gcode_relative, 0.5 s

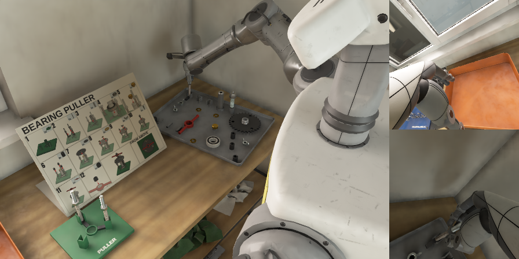R 643 -739 97, 0 0 -100, 38 -92 0, 17, tips 16 33 134, 26 65 135, 7 65 135, -11 44 71. L 596 374 342, 0 0 -100, -99 -11 0, 104, tips 9 10 133, 25 -112 135, 6 -113 135, -11 -113 131. Base. Camera 88 408 854, 33 -70 -63, -91 -42 0

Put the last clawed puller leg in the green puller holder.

T1 G91 G1 X0.0 Y0.0 Z0.0 A0.0 B0.0 C0.0 S0.0
T1 M100 (thumb) 2.2 15.0 -4.7
T1 M100 (index) -1.6 -6.5 -2.4
T1 M100 (middle) -1.1 -7.6 -3.3
T1 M100 (ring) 0.0 0.0 -3.1
